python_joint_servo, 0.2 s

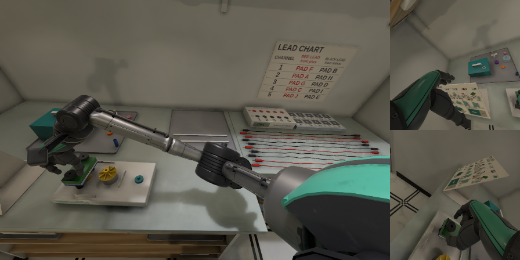R joints 62 6 -52 87 49 -77 0, 512 121 934, 0 1 -100, 51 86 1, 29, tips 15 16 124, 15 77 125, 6 43 74, -10 40 64, -21 39 59. L joints 99 37 -38 75 54 -108 19, 590 287 1250, 0 0 -100, -100 -1 0, 96, tips 15 12 123, 21 -106 124, 4 -106 125, -13 -107 122, -28 -104 102. Torso joints 244. Base. Head -31 33. Camera 132 -45 1307, 65 -43 -63, -50 -86 6
right.servo_j([1.081, 0.111, -0.915, 1.520, 0.859, -1.347, 0.006])
right.gripper.move(0.029)
right.move_thumb(0.015, 0.016, 0.124)
right.move_index(0.015, 0.077, 0.125)
right.move_middle(0.006, 0.043, 0.074)
right.move_ring(-0.010, 0.040, 0.064)
right.move_little(-0.021, 0.039, 0.059)
left.servo_j([1.736, 0.648, -0.668, 1.301, 0.950, -1.878, 0.339])
left.gripper.move(0.096)
left.move_thumb(0.015, 0.012, 0.123)
left.move_index(0.021, -0.106, 0.124)
left.move_middle(0.004, -0.106, 0.125)
left.move_ring(-0.013, -0.107, 0.122)
left.move_little(-0.028, -0.104, 0.102)
torso.move(0.244)
base.move(0.000, 0.000, 0.000)
head.move(-0.533, 0.579)

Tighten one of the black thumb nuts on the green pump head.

right.servo_j([1.110, 0.159, -0.873, 1.612, 0.906, -1.429, 0.034])
right.move_thumb(0.015, 0.017, 0.124)
right.move_ring(-0.010, 0.040, 0.066)
left.servo_j([1.737, 0.647, -0.668, 1.302, 0.950, -1.879, 0.340])
